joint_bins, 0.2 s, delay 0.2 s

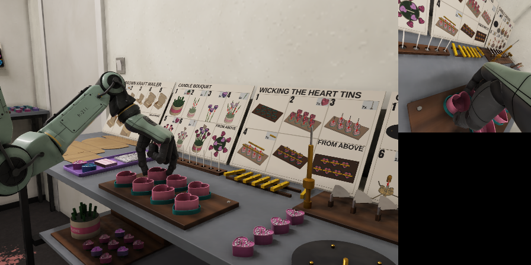R joints -15 4 117 -35 -102 53, 537 10 47, 0 0 -100, 61 -79 0, 30, tips 19 21 149, 19 88 150, 8 54 76, -13 51 67. Torso joints 670. Base. Camera -26 -736 329, 68 71 -19, 72 -70 0

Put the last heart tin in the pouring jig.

128 128 127 128 129 129 34 128 128 128 128 128 128 128 128 128 128 128 128 128 128 128 128
